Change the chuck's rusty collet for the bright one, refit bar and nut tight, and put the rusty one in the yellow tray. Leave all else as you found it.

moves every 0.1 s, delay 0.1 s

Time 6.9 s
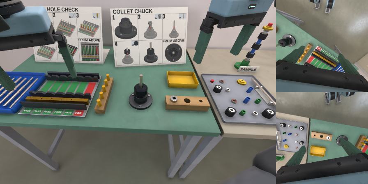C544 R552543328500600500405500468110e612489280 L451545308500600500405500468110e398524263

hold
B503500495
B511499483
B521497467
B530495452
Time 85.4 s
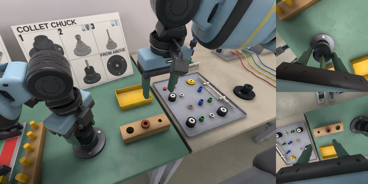C544 R516566318500600500405500468066e591528315 L461591302500600500513500599065e394538263

L500500500500443500500e500498500
L499500500500443500500
L500500500500443500500e499496499
L500500500499443500500
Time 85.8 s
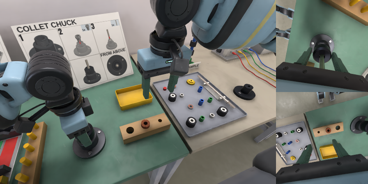C544 R516566318500600500405500468066e591528315 L461591302500600501442500581065e394537262

L500500500500444500500
L500501500500443500500e500497500
L500500500500443499500
L500499500500443500500
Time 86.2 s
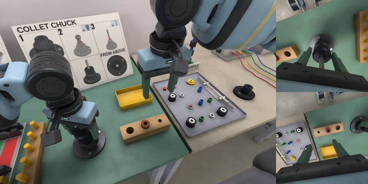C544 R516566318500600500405500468066e591528315 L461592302500600500400500510065e394536262

L500499500500444500500e501494500
L500500501500446500460
L500500500500464500460
L501501500500488500460
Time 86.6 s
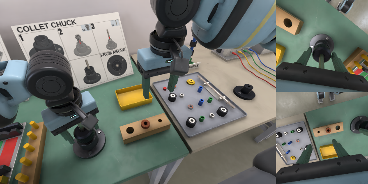C544 R516566318500600500405500468066e591528315 L461591302500600500426500432061e394534262

L500500500500518500490
L500500500500544500490
L500500500500555500490e500501500
L500500500500557500500
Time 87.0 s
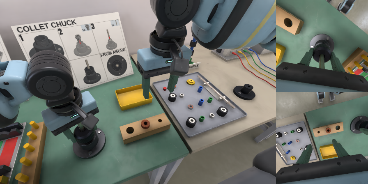C544 R516566318500600500405500468066e591528315 L461591302500600500415500448054e395535263

L500500499500557500500
L500500499500557500500e501503501
L500500499500557500500
L500500499500558500500
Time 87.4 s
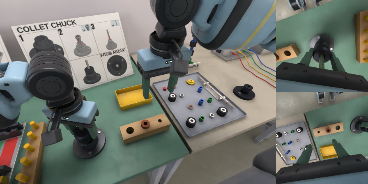C544 R516566318500600500405500468066e591528315 L461591302500600500404500530054e394536262

L500500499500558500500e500501500
L500500499500557500500
L500500499500557500500
L500500499500557500500e500501500
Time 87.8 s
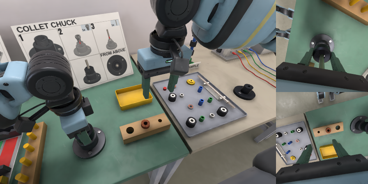C544 R516566318500600500405500468066e591528315 L461591302500600500461500592054e394537263

L500500499500557500500
L500500499500557500500
L500500499500557500500e500501500
L500500499500557500500
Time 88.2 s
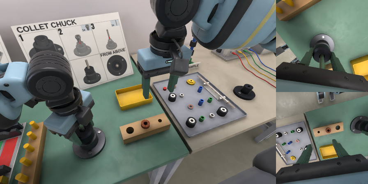C544 R516566318500600500405500468066e591528315 L461591302500600500543500590054e394539263

L500500499500558500500
L500500499500557500500e500501500
L500500499500557500500
L500500499500558500500
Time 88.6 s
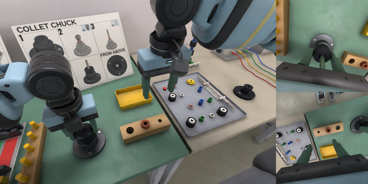C544 R516566318500600500405500468066e591528315 L461592302500600500599500516054e394539263

L500500499500557500500e500501500
L500500499500557500500
L500500499500555500500
L500500499500539500500
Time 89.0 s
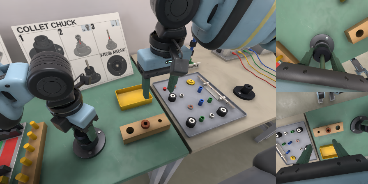C544 R516566318500600500405500468066e591528315 L461592302500600500584500445054e394540263

L500500499500516500500e500498500
hold
hold
L500500499500500500514
